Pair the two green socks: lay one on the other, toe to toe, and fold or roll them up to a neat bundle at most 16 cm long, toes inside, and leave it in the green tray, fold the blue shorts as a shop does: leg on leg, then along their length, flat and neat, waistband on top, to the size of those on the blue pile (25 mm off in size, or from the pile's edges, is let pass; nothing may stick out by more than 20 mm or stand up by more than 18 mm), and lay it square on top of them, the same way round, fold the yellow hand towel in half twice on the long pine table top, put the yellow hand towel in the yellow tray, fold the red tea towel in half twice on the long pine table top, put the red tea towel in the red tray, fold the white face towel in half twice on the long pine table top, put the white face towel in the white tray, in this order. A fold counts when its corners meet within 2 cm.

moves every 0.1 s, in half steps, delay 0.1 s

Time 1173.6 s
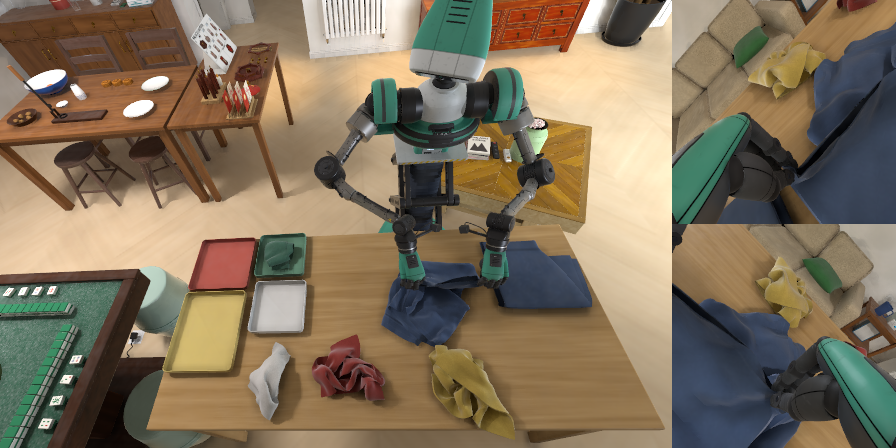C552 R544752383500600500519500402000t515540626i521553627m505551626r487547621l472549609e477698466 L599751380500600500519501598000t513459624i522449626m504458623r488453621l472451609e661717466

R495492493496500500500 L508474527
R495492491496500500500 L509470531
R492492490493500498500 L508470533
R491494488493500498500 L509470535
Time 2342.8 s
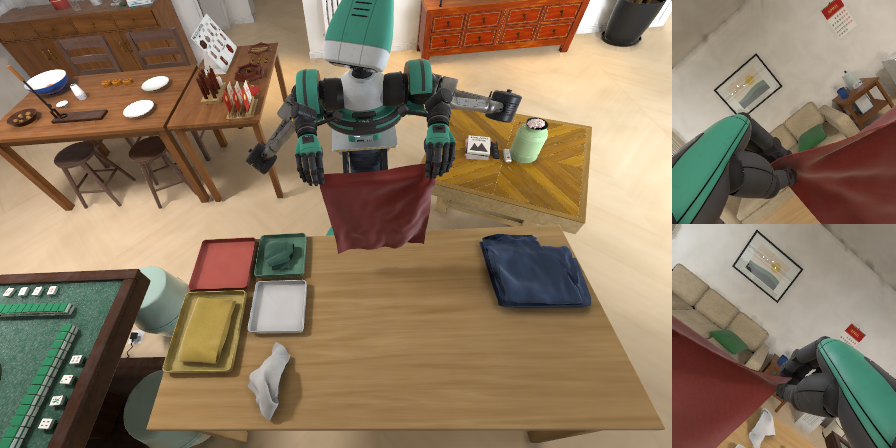C552 R473666426508582443510442419000t514553622i521565625m504565625r488563621l473565609e410701496 L553664423492582443513558581000t515460625i523449626m504450626r487453621l472451609e631672506

hold
hold
hold
hold
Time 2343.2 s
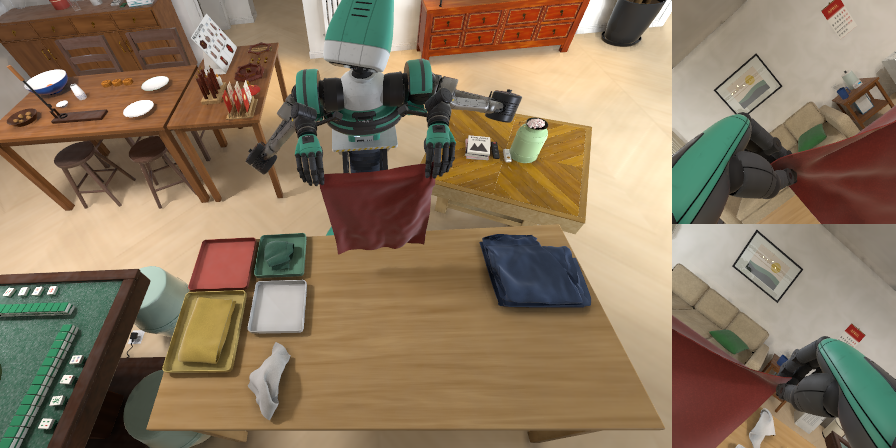C552 R473666426508582443510442419000t514553622i521565625m504565625r488563621l473565609e410701496 L553664423491582443513558581000t515460625i523449626m504450626r487453621l472451609e631672506

hold
hold
hold
hold
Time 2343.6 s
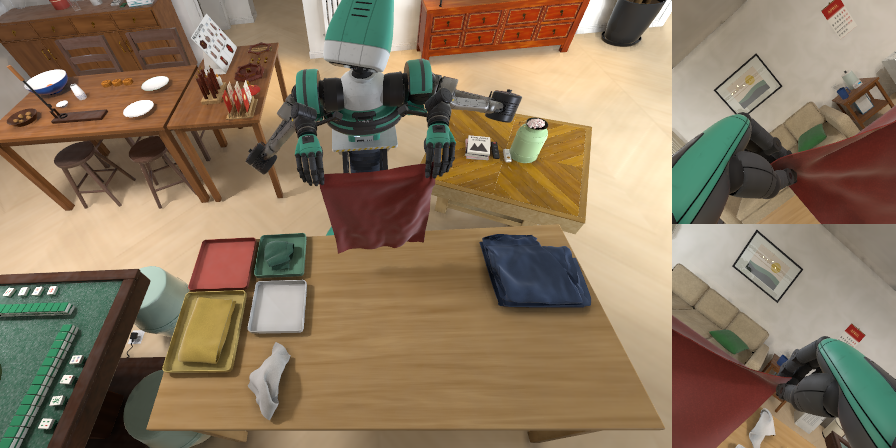C552 R473666426508582443510442419000t514553622i521565625m504565625r488563621l473565609e410701496 L553664423491582443513558581000t515460625i523449626m504450626r487453621l472451609e631672506

hold
hold
hold
hold
B496499500
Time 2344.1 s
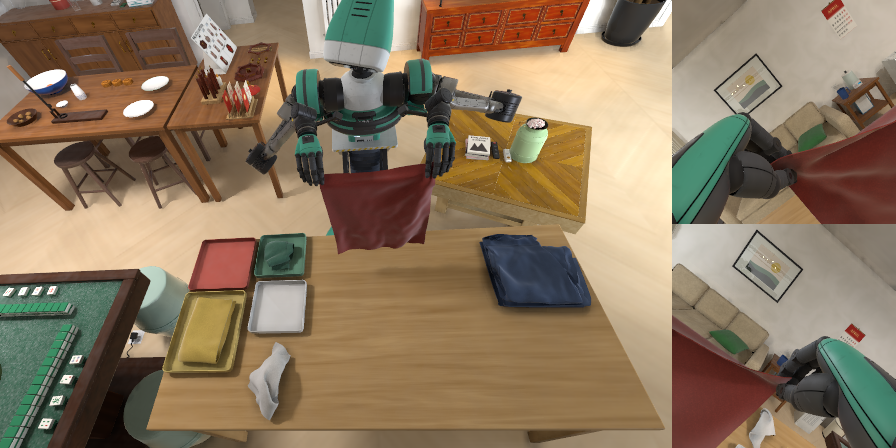C552 R473666426508582443510442419000t514553622i521565625m504565625r488563621l473565609e410701496 L553664423491582443513558581000t515460625i523449626m504450626r487453621l472451609e631672506

B483498500
B468496499
B458495499
R499490520498500501500 L497488520498500501500 B456494499
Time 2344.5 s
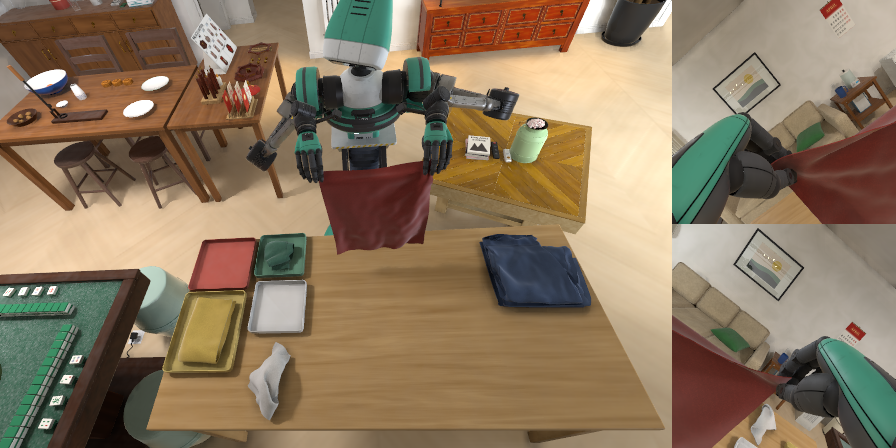C552 R472667433507582443510443419000t514553622i521565625m504565625r488563621l473565609e409701503 L552665430491582443513557581000t515460625i523449626m504450626r487453621l472451609e630672513

B461495499
B476497500
hold
R503508480
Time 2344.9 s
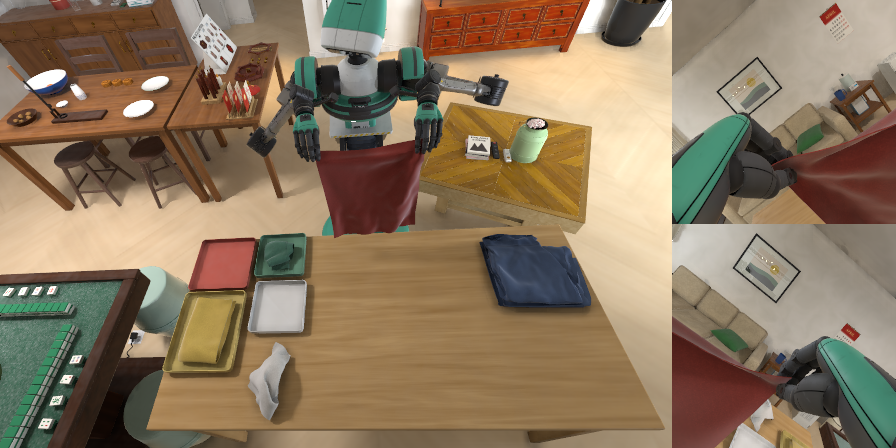C552 R470665451507581442510442419000t514553622i521565625m504565625r488563621l473565609e407700519 L549662448491581442513558580000t515460625i523449626m504450626r487453621l472451609e628672528

hold
hold
hold
hold
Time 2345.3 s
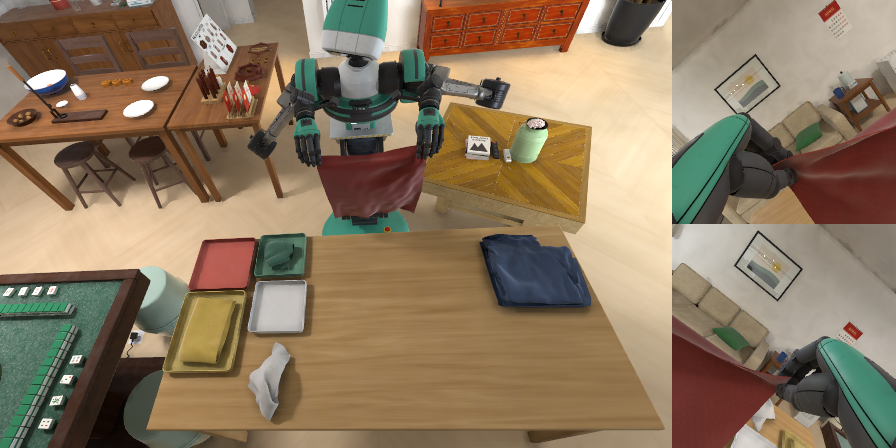C552 R470666448507582443510443419000t514553622i521565625m504565625r488563621l473565609e407700518 L550664444491582443513558581000t515460625i523449626m504450626r487453621l472451609e628672528

hold
L502504493
hold
hold
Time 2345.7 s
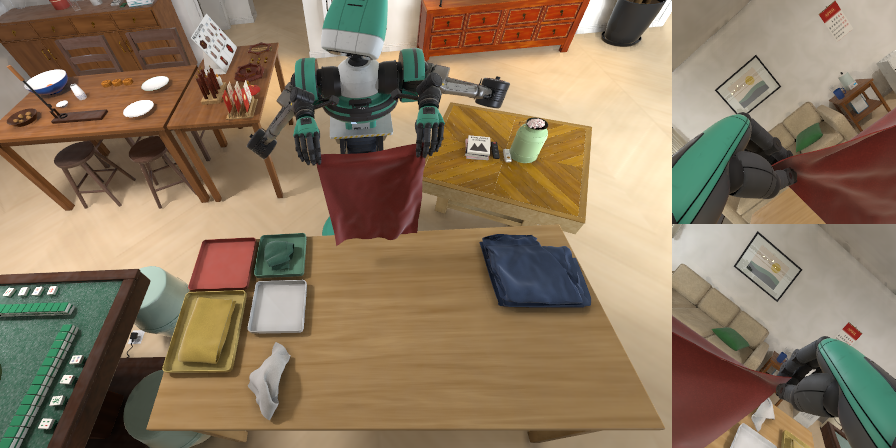C552 R470666448507582443510443419000t514553622i521565625m504565625r488563621l473565609e407700519 L550664445491582443513558581000t515460625i523449626m504450626r487453621l472451609e628672528

hold
hold
hold
hold
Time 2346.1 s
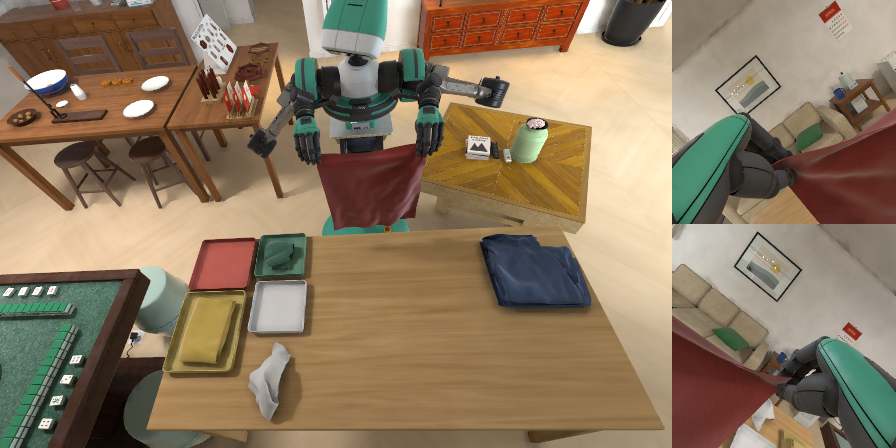C552 R470666449507582443510442419000t514553622i521565625m504565625r488563621l473565609e407700519 L550664445491582443513558581000t515460625i523449626m504450626r487453621l472451609e628672528

hold
hold
hold
hold
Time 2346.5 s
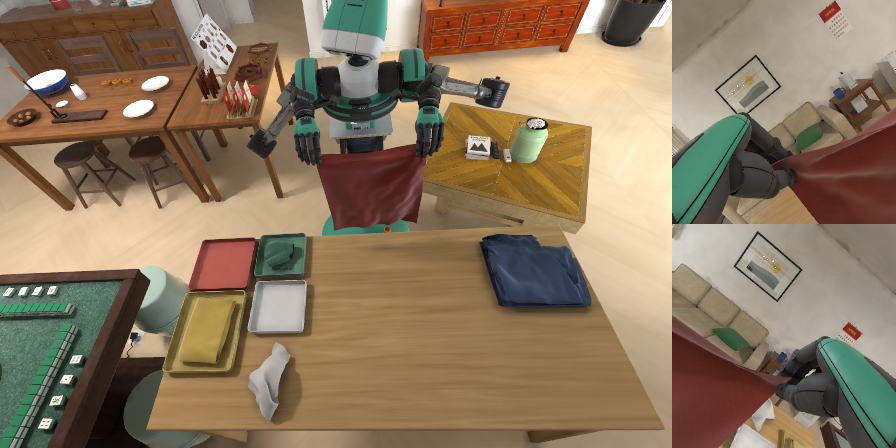C552 R470666448507582443510443419000t514553622i521565625m504565625r488563621l473565609e407700518 L550664445491582443513558581000t515460625i523449626m504450626r487453621l472451609e628672528

hold
hold
hold
hold
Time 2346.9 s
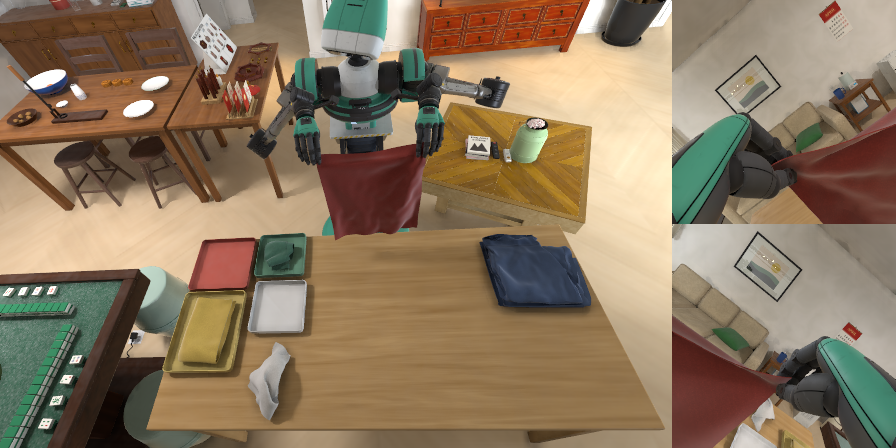C552 R470666448507582443510443419000t514553622i521565625m504565625r488563621l473565609e407700518 L550664445491582443513558581000t515460625i523449626m504450626r487453621l472451609e628672528

hold
hold
hold
hold
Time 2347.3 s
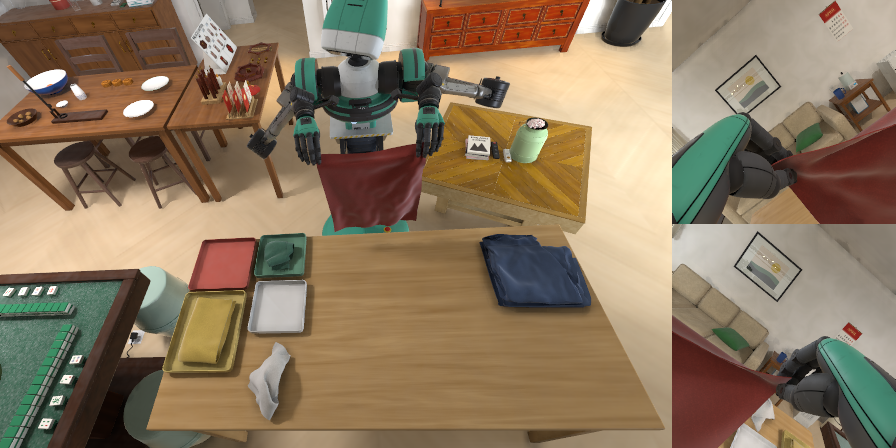C552 R470666448507582443510442419000t514553622i521565625m504565625r488563621l473565609e407700518 L550664445491582443513558581000t515460625i523449626m504450626r487453621l472451609e628672528

hold
hold
hold
hold
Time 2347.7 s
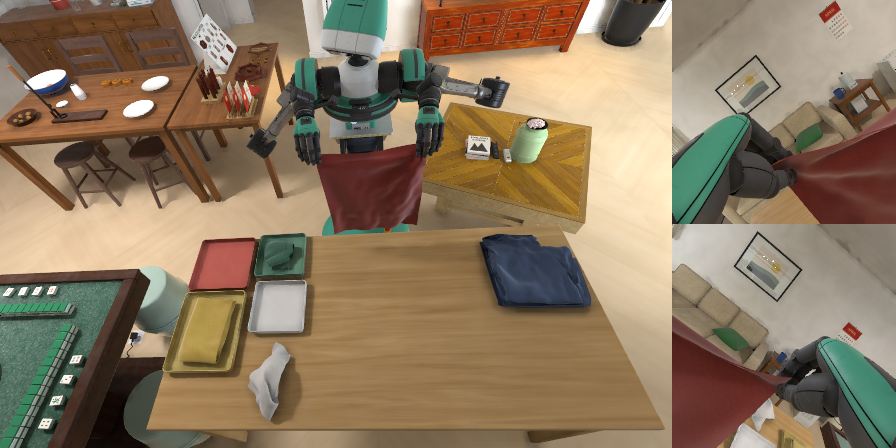C552 R470666448507582443510442419000t514553622i521565625m504565625r488563621l473565609e407700518 L550664445491582443513558581000t515460625i523449626m504450626r487453621l472451609e628672528

hold
hold
hold
hold
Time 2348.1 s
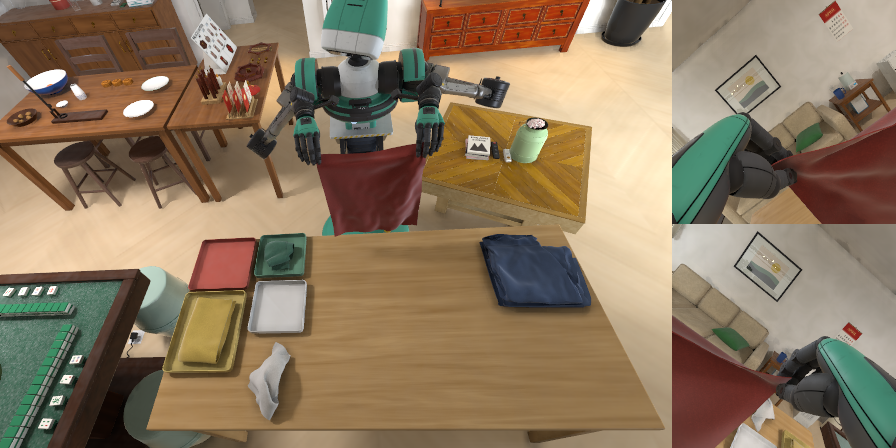C552 R470666448507582443510442419000t514553622i521565625m504565625r488563621l473565609e407700518 L550664445491582443513558581000t515460625i523449626m504450626r487453621l472451609e628672528

hold
hold
hold
hold
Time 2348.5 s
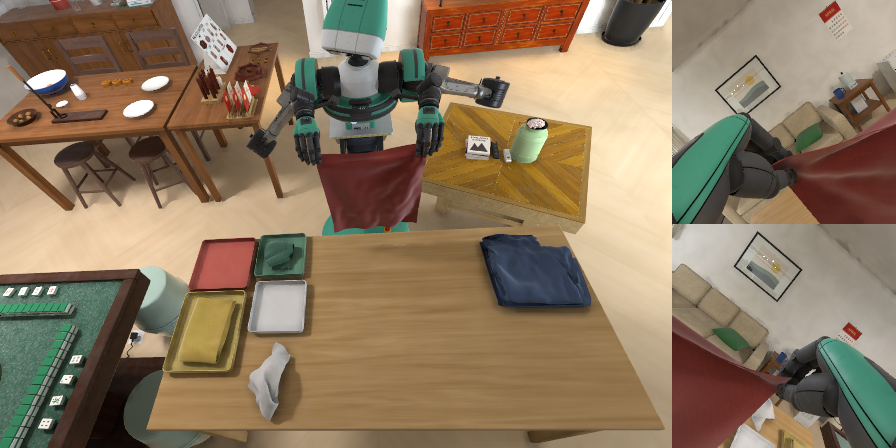C552 R470666448507582443510442419000t514553622i521565625m504565625r488563621l473565609e407700518 L550664445491582443513558581000t515460625i523449626m504450626r487453621l472451609e628672528

hold
hold
hold
hold
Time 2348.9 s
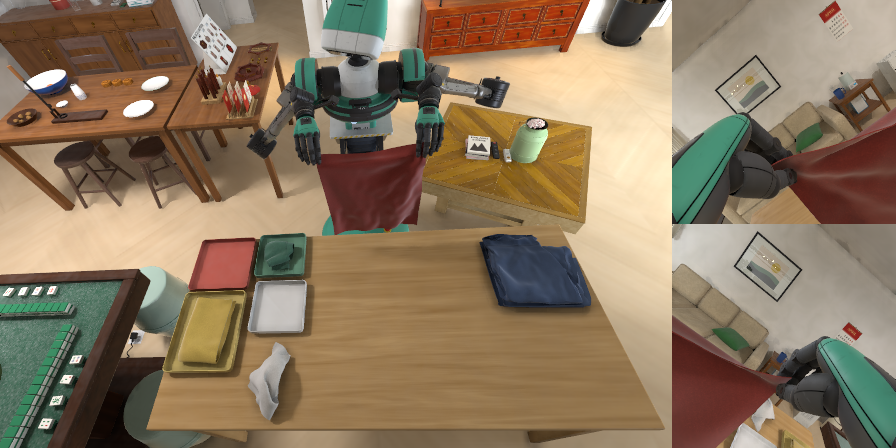C552 R470666448507582443510442419000t514553622i521565625m504565625r488563621l473565609e407700518 L550664445491582443513558581000t515460625i523449626m504450626r487453621l472451609e628672528

hold
hold
hold
hold
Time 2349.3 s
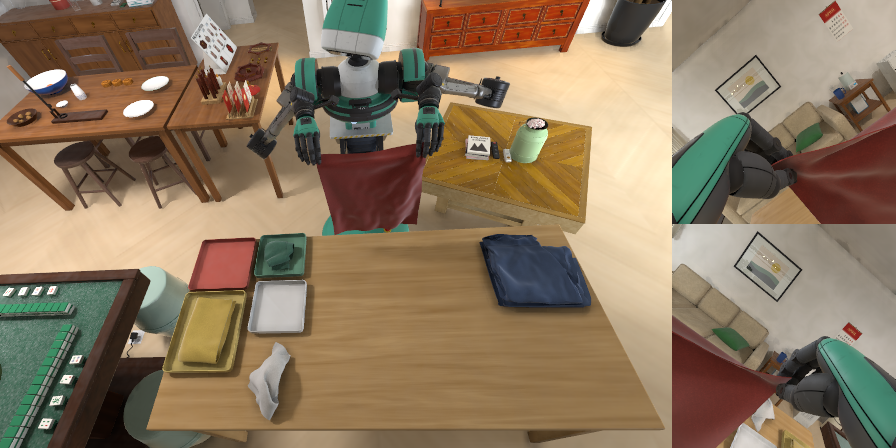C552 R470666448507582443510442419000t514553622i521565625m504565625r488563621l473565609e407700518 L550664445491582443513558581000t515460625i523449626m504450626r487453621l472451609e628672528

R500500504503500501500 L500500504502500499500
R499502509506500500500 L501502508506500500500
R500506517511498500500 L502504516512502498500
R501510525516496503500 L503510525516504496500
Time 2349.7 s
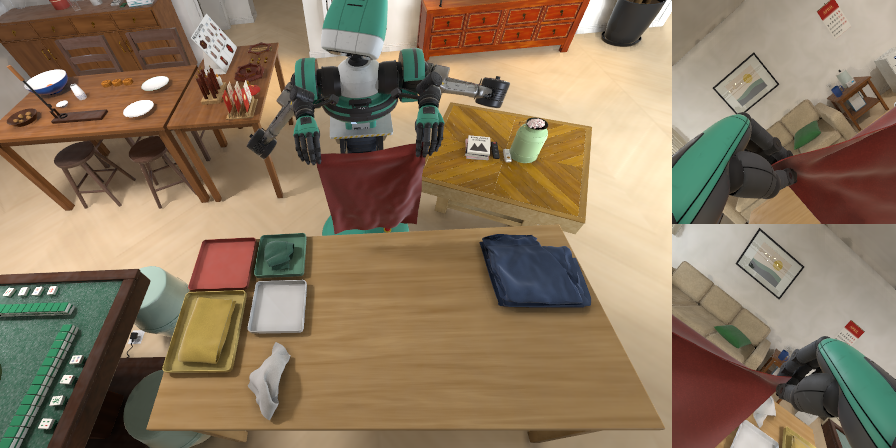C552 R470667450507584446510445417000t514553622i521565625m504565625r488563621l473565609e407700518 L550664446491583446513555582000t515460625i523449626m504450626r487453621l472451609e628671528

R501514532521496505500 L503514531522504496500
R503518535526496505500t501503499i500497500r500499500 L504520535526504495500
R503526537529496504500 L503528535528504494500
R503532535532496505500t501505498i500496499m500499499e494484496 L500536534530504495500
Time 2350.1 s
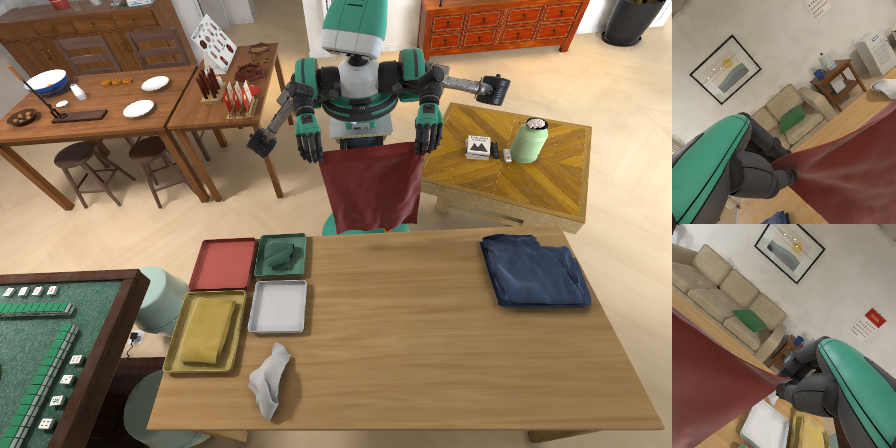C552 R471671457506591460515459410000t515553622i521565625m504565625r488563621l473565609e408698517 L551668453493591460517541590000t515460625i523449626m504450626r487453621l472451609e628670529

R500540534533496507500t502507498i499495499r500499500e478470504 L499542532532504494500
R499544532530496506500t502509496i499494498m500498499l500499500e468466512 L499548530532504494500
R499550526525496504500t502510496i499493498m500498500r500498500e467476521 L498554524526504495500
R498552518516498503500t502511495i500492498e467488527 L500556517516502496500
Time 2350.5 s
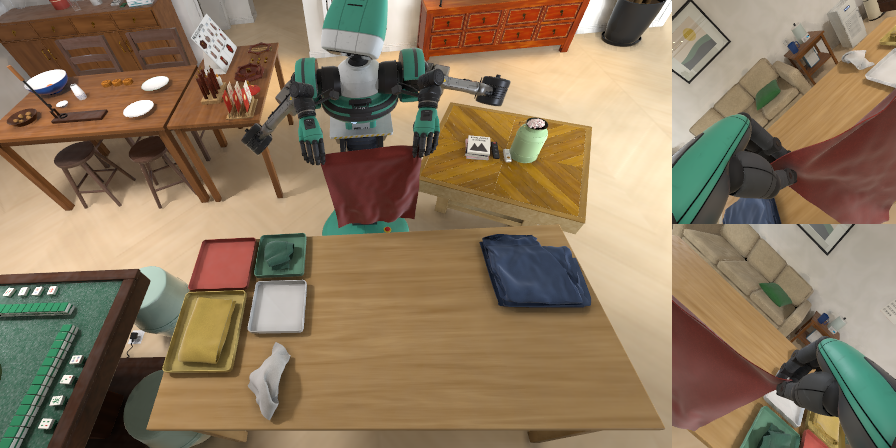C552 R471680465503598481518481404000t515554622i521565625m504564624r488561621l473565609e404694517 L551678461496598481521519596000t515460625i523449626m504450626r487453621l472451609e628670528

R500554511l500499500e474502533 L502556510
R501556508t502508497i500493499r500499500e479516536 L501558508502500499500
R500556504t501502499i499496499m500501500 L502558506
R500560504t501500500i499497499 L501560504
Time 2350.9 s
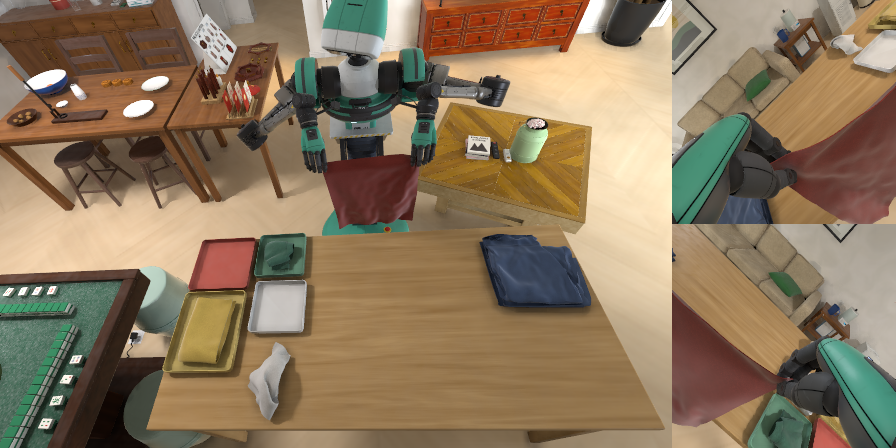C552 R471692467502599486519486403000t515555622i521565625m504563624r488560621l473564609e399693524 L551691463497599486522514597000t515460625i523449626m504450626r487453621l472451609e630672531

R499554503i499496499 L500552500
R500546500 L498544501
R500532500 L500532500
R500518500 L500518500
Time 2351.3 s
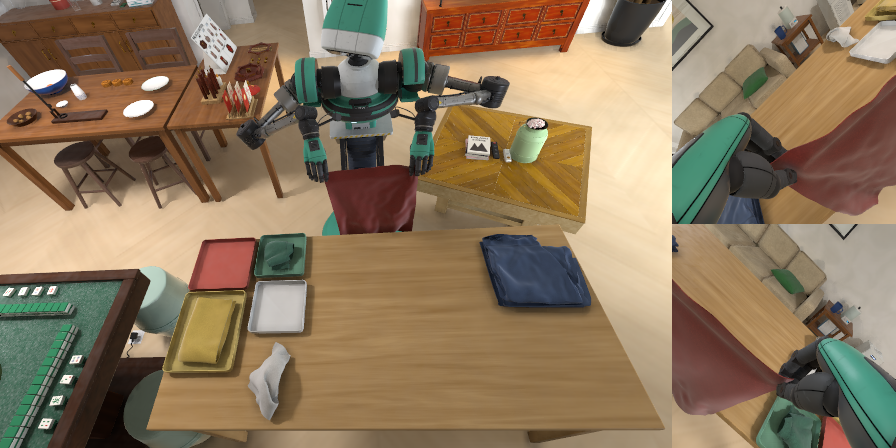C552 R471703468503599486519486403000t514554622i521565625m504564624r488559621l473563609e396697531 L551702463497599486522514597000t515460625i523449626m504450626r487453621l472451609e631675535

R500508500i500497499
hold
L500500500
hold
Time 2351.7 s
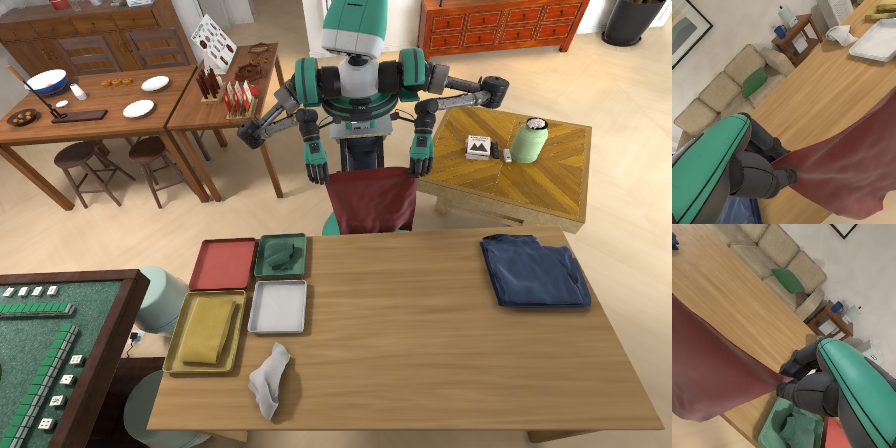C552 R471705468503599486519485403000t514553622i521565625m504564624r488559621l473563609e396698532 L551703463497599486522514597000t515460625i523449626m504450626r487453621l472451609e631676535

hold
hold
hold
R500500496 L500500496
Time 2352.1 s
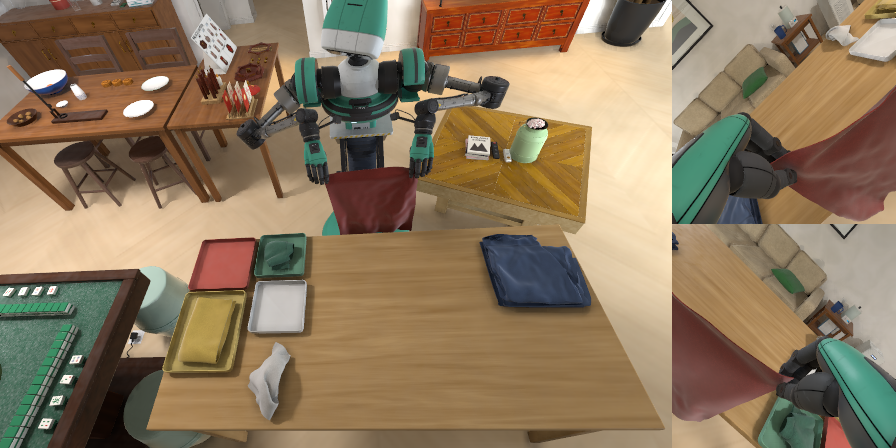C552 R471704468503599486519485403000t514553622i521565625m504564624r488559621l473563609e396698532 L551703463497599486522514597000t515460625i523449626m504450626r487453621l472451609e631676535

R500502487 L500502487
R499504475497504499500 L498504473498498501500
R499508462496506500500 L500506460496494500500
R500512449494506500500 L500510449494494500500
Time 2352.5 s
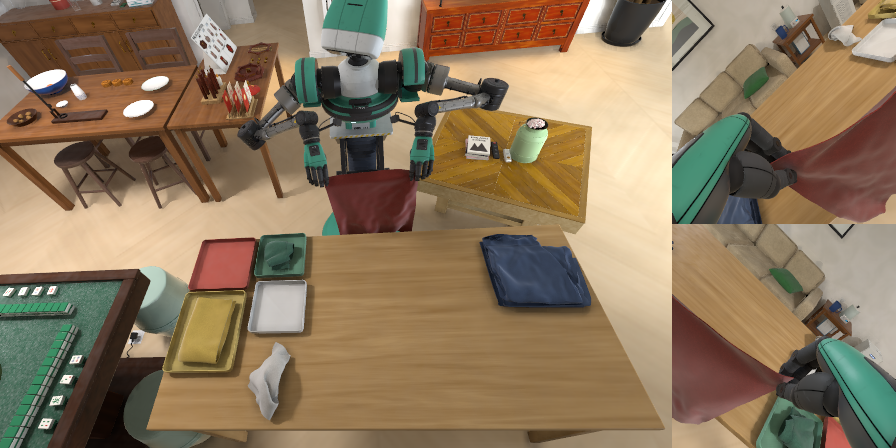C552 R471705464503599485517484403000t514553622i521565625m504564624r488559621l473563609e396698531 L551704459497599485521515597000t515460625i523449626m504450626r487453621l472451609e630677533

R502514442493506498500 L502514442492494501500
R501518440491506499500t501503499 L501518440492494501500
R499520441491504499500t502505498i500495499m500499500 L501520440490494502500e485512476
R499522441490502497500t502506498 L499520441490496502500
